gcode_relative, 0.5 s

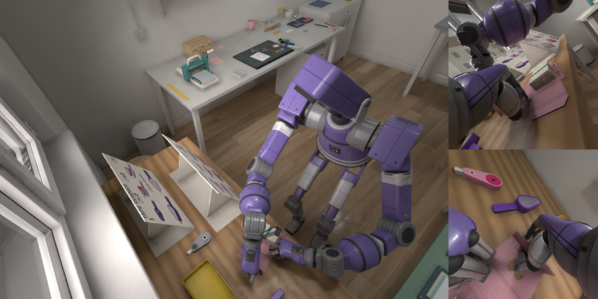R 643 1 15, -13 -6 -99, 89 43 -14, 22, tips 17 21 107, 16 73 108, 6 44 74, -10 40 66. L 548 25 10, 29 -50 -82, -19 81 -56, 0, tips 21 -44 80, 17 -50 125, 6 -44 74, -10 -40 66. Base. Camera 896 188 1001, -47 -50 -73, -66 74 -9

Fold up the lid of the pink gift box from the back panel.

T1 G91 G1 X11.1 Y1.1 Z1.4
